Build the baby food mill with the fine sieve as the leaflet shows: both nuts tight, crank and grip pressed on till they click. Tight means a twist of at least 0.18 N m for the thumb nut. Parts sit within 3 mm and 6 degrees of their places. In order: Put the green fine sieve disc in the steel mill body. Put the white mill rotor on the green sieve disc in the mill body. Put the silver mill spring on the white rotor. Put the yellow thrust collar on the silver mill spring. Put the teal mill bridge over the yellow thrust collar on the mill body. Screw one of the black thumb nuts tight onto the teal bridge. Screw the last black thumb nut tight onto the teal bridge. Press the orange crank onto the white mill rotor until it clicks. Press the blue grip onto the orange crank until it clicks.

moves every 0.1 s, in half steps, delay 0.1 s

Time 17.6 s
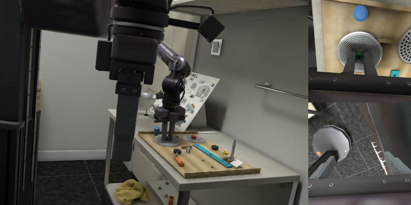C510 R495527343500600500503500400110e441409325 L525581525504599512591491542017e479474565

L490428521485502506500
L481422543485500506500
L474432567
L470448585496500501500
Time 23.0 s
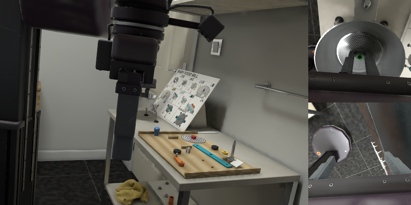C510 R495527344500600500503500400110e441409325 L494565615499600500591500542023e452448574

L500410492e460468495
L514414472
L534438441498500500500
L551462420
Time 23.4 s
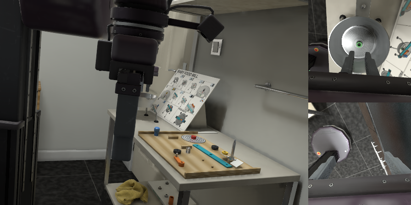C510 R495527344500600500503500400110e441410325 L496549612501600500591499542023e444441573

L558480413
L557492411
L555500409
L555506409
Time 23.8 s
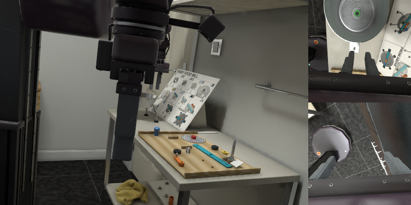C510 R495527343500600500503500400110e441410325 L509543594500600500591500542023e445442573

L556510411500502500500
L556510411
L556510411
L556512411
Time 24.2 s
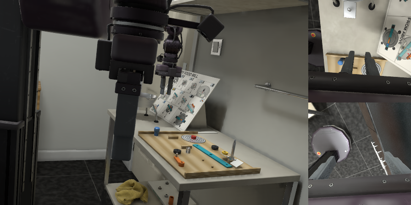C510 R495527344500600500503500400110e441410325 L522545575500600500591500542023e454448574

L556512411
L556510411e569538486
L556510411e572534481
L556512411
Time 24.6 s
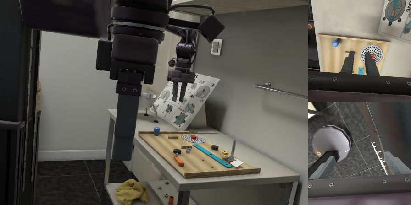C510 R495527344500600500503500400110e441409325 L535548555500600500591500542023e467457573

L556512411500502500500e577534470
L556510411e582516465
L556510411e583502460
L556510411e584494454
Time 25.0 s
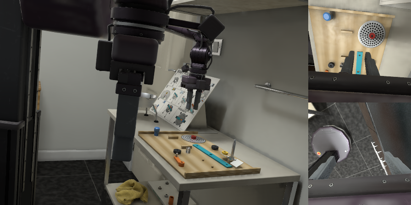C510 R495527343500600500503500400110e441409325 L548551536500600500591500541023e484464566

L556510411e584494446
L556510413e580492438
L556510413e575498432
L554510416500502498500
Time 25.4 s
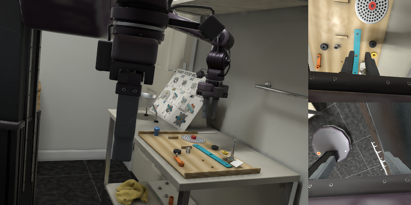C510 R495527343500600500503500400110e441409325 L561554516500600500591500541023e503462555

L553512416
L548510423
L540508433
L532506450
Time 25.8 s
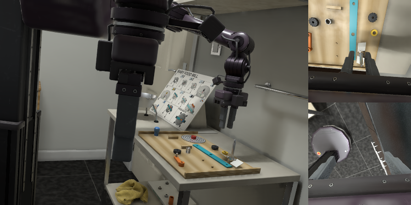C510 R495527343500600500503500400110e441409325 L573556500500600500592500540023e517465539

L521504466
L512500481
hold
hold
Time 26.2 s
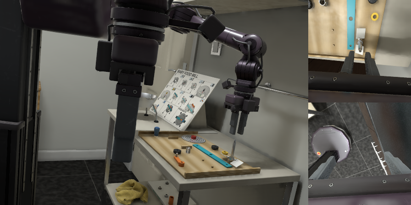C510 R495527343500600500503500400110e440409325 L579557489500600500592500540023e521466529

hold
hold
L498500500
L498502500
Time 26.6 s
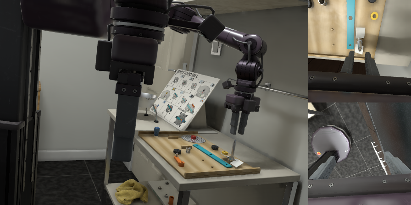C510 R495527343500600500503500400110e440409325 L580557489501600500592500540023e521466529

L497518505
L495538507500500502500
L495552505
L498554502
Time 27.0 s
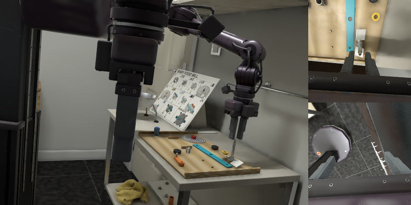C510 R495527343500600500503500400110e441409325 L580563490500600500592500540023e522468527

L498548500
L498536502
L497518503
L497504503
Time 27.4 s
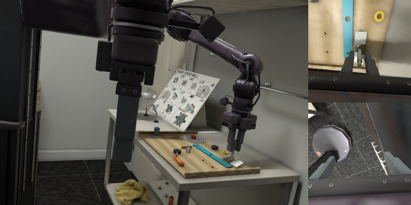C510 R495527343500600500503500400110e441409325 L580573490499600500592501540023e522473523

hold
L498498502500500500483
hold
hold
hold
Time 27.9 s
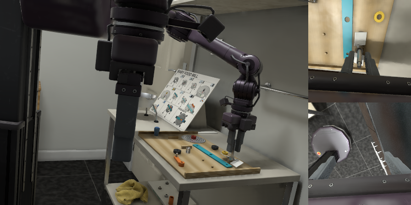C510 R495527343500600500503500400110e441409325 L580573490500600500592500540023e522473523

L496498501
hold
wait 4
L497500505
hold
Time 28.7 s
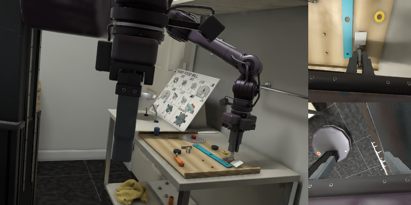C510 R495527343500600500503500400110e440409325 L580573490500600500592500540009e522473523

hold
L495472505
L492444510500500498500
L477436534e487464558
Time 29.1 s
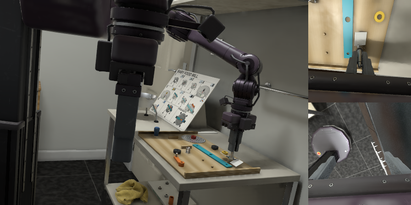C510 R495527343500600500503500400110e440409325 L580571490500600500592500540009e521472525

L459442561
L446454578
L440468588
L441474590
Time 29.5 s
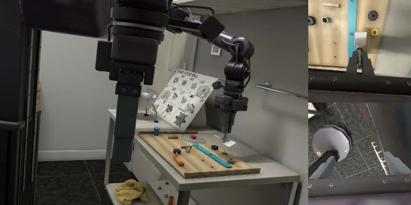C510 R495527343500600500503500400110e440409325 L572559501501600500592499540009e514465542

L441474590
L441474590500498500500
L440474588
L438474588
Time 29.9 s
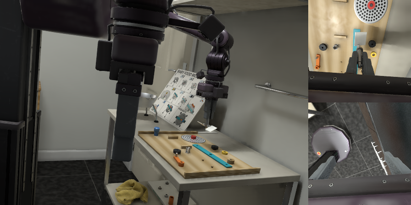C510 R495527343500600500503500400110e440409325 L560554519501600500592499540009e499461559

L439474590
L441474590
L440474588500498502500
L440474588
